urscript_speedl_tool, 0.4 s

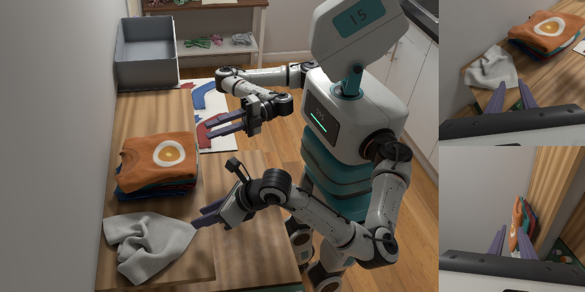R -28 779 962, -91 9 -39, 10 100 1, 31. L -44 807 647, -63 73 27, 45 6 89, 35. Base. Camera 2006, 0 66 75, 100 0 0

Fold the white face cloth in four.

speedl(in_tool([0.000, 0.000, 0.000, 0.00, 0.00, 0.00]), a=5) # right
rq_move(193) # right
speedl(in_tool([-0.019, -0.009, 0.099, -0.05, -0.03, -0.11]), a=5) # left
rq_move(186) # left
set_base([0.000, 0.000, 0.000])
